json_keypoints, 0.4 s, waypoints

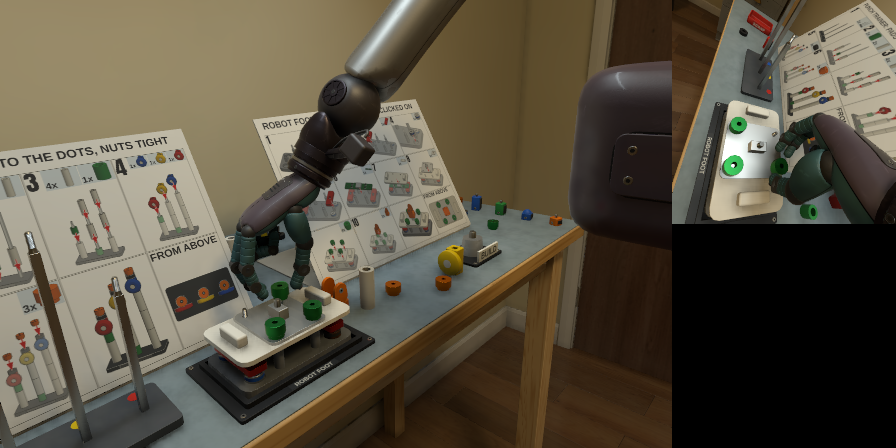R 492 111 83, -2 0 -100, 42 91 -1, 29, tips 15 25 124, 24 69 125, 7 69 125, -10 41 65, -21 40 59. Base. Camera 52 398 329, 71 -63 -31, -68 -73 -6
{"arm": {"points": [494.0, 111.6, 202.5, 481.3, 89.0, 82.8, 502.1, 133.3, 82.2], "thumb": [14.6, 24.8, 124.0], "index": [24.0, 68.8, 125.1], "middle": [6.7, 68.8, 125.3], "ring": [-10.2, 41.2, 64.8], "little": [-21.4, 39.5, 58.8]}, "base": [0.0, 0.0, 0.000]}

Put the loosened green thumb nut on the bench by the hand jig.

{"arm": {"points": [494.8, 107.6, 203.9, 470.1, 107.1, 83.8, 519.6, 110.3, 83.9], "thumb": [14.8, 24.5, 124.0], "index": [24.2, 69.1, 125.1], "middle": [6.7, 69.6, 125.3], "ring": [-10.2, 40.2, 65.5], "little": [-21.0, 39.6, 59.2]}, "base": [0.1, -0.1, 0.000]}
